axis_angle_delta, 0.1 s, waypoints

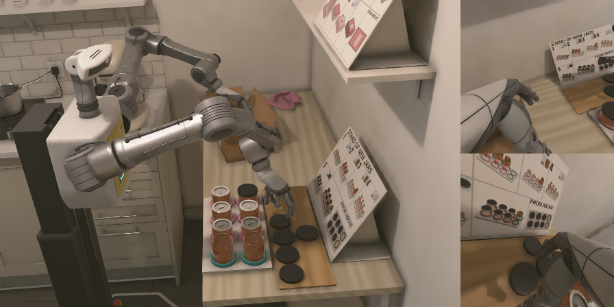R 641 -8 75, -1 0 -100, 67 -74 0, 86, tips 10 0 134, 26 102 135, 6 102 136, -11 43 71. L 500 360 229, 5 -34 -94, -99 -13 0, 94, tips 10 4 134, 26 -106 136, 7 -106 135, -11 -43 71. Base. Camera 539 -1391 1101, -3 86 -50, 100 1 -5

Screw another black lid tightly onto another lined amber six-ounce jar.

right position: 0.5 -0.5 -1.3; rotation: 0.03 -0.23 0.97 2.7; gripper: 8.6; thumb: 0.0 -0.1 0.0; index: 0.0 0.0 0.0; middle: 0.0 0.0 0.0; ring: 0.0 0.0 0.0
left position: 0.0 0.1 0.0; rotation: -0.98 0.10 0.18 0.8; gripper: 9.5; thumb: 0.0 0.0 0.0; middle: 0.0 0.0 0.0; ring: 0.0 0.0 0.0
base: 0.0 0.0 0.0
